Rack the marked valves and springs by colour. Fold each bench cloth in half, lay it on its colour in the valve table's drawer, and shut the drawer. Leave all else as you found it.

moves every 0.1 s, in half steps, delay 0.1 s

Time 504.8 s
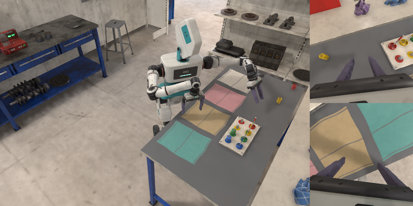C543 R565785534500600500403500474128e494742538 L701776550538582458426500433056e689748649

L587508552501482498500
L588510550500482500500
L590508549500482500500
L590508549500482500500
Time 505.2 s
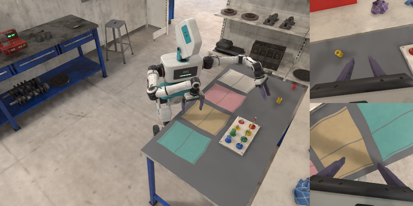C543 R565785534500600500403500474128e494742538 L718778560543582463434500425056e689748656

L588508547498482499500
L585508545500482497500
L570514538501486498500
L549518525500490500500
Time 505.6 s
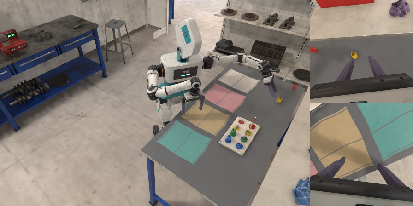C543 R565785534500600500403500474128e494742538 L739780572548582469446500416056e688747662

L526522516500494500500
L508524506
L500516500
hold
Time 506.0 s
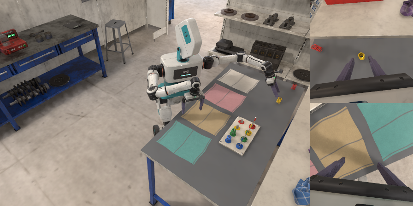C543 R565785534500600500403500474128e494742538 L744785575549582471449500414056e687747663

hold
L505508497
L512520492500500500496
L517530488
